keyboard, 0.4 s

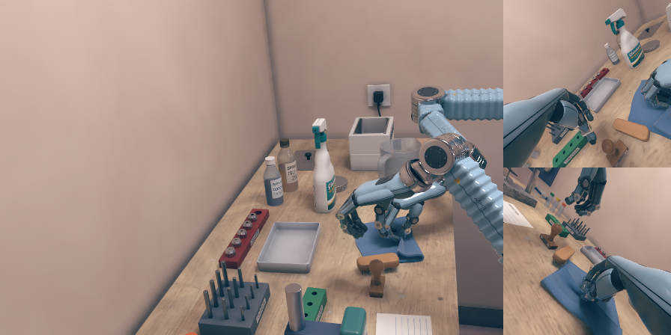R 282 688 1114, -7 100 -1, -100 -7 -7, 0, tips 17 85 124, 24 99 127, 6 100 127, -11 97 122, -28 100 106. L 183 565 951, 5 100 -4, 84 -7 -54, 29, tips 16 -66 126, 25 -112 127, 6 -112 127, -11 -113 122, -28 -116 106. Camera 714, -5 38 92, 99 13 0

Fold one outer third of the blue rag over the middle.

R> z21 thumb -1 -15 3 index 1 11 2 middle 0 7 1 ring 0 6 0 little 0 7 0 L> x1
